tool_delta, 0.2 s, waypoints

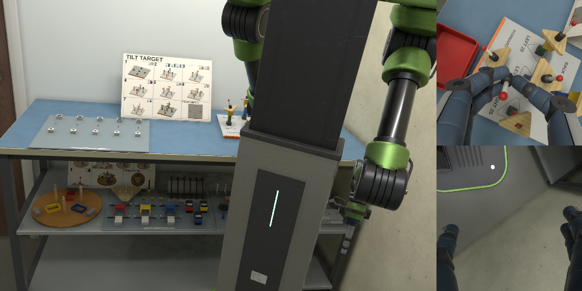R 530 751 1016, 7 98 19, 35 -21 91, 126, tips 0 -75 146, 12 74 147, -12 74 147. L 263 496 1591, -50 85 -17, -48 -10 87, 2, tips 0 11 144, 12 -8 146, -12 -9 146. Base. Camera 1509, 5 42 91, 99 -12 0

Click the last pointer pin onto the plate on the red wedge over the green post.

R500500500499500500500i500500500m500500500 L440505476499501504498t500488495i500509496m500511495 B500500500
